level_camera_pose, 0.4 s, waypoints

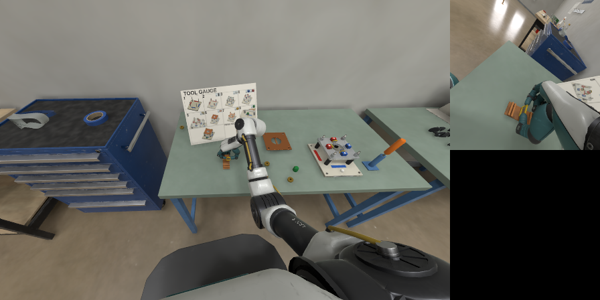R 17 597 465, 0 100 0, -100 0 5, 9, tips 18 29 106, 18 63 108, 6 44 66, -10 41 60, -21 41 54. Base. Head -12 48. Camera 1502, 0 75 66, 100 0 0
R504649366500600500400500505009t500500500i500500500m500500500r500500500l500500500 B500500500 E500500

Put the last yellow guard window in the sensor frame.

R529637389500600500414500552005t500502499i501496498
